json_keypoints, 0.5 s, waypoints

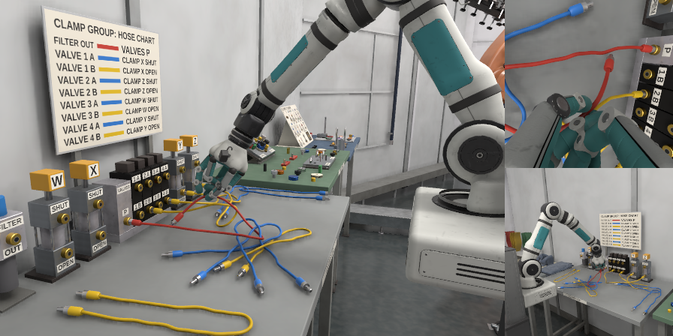R 647 0 116, 42 27 -87, 74 -65 16, 14, tips 0 -9 146, -20 7 93, 16 21 146, -1 10 146, 12 4 124. Base. Camera 159 806 393, 40 -89 -22, -91 -41 1
{"arm": {"points": [596.8, -32.2, 219.8, 634.8, 11.4, 113.3, 659.9, -10.7, 118.6], "thumb": [0.0, -8.6, 146.4], "index": [-19.9, 6.8, 93.1], "middle": [15.8, 21.3, 146.4], "ring": [-1.4, 9.5, 146.1], "little": [12.4, 3.8, 124.3]}, "base": [0.0, 0.0, 0.000]}

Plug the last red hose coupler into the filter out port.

{"arm": {"points": [591.3, -33.0, 244.4, 633.7, 9.5, 140.0, 649.1, -2.9, 143.1], "thumb": [0.0, -4.1, 143.6], "index": [-20.0, 6.7, 93.9], "ring": [-3.0, 3.4, 144.3], "little": [12.7, 3.6, 124.0]}, "base": [0.0, 0.2, 0.000]}
